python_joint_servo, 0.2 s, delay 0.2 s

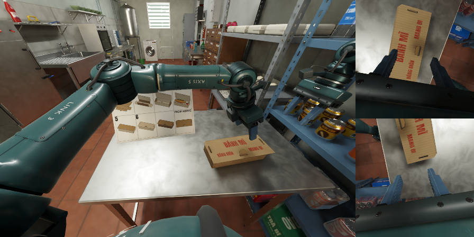R joints 99 46 -83 62 -75 105 -90, 541 -319 1043, -10 24 -97, 93 37 0, 53. L joints 102 2 -92 79 -82 66 11, 474 -149 1011, 16 -39 -91, -92 -39 1, 69. Torso joints 355. Base. Camera 114 19 1297, 78 17 -60, 21 -98 0
right.servo_j([1.729, 0.795, -1.454, 1.089, -1.306, 1.841, -1.575])
right.gripper.move(0.053)
left.servo_j([1.780, 0.037, -1.612, 1.385, -1.436, 1.144, 0.197])
left.gripper.move(0.069)
torso.move(0.355)
base.move(0.000, 0.000, 0.000)

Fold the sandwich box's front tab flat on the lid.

left.servo_j([1.723, -0.014, -1.652, 1.339, -1.480, 1.093, 0.199])
left.gripper.move(0.024)
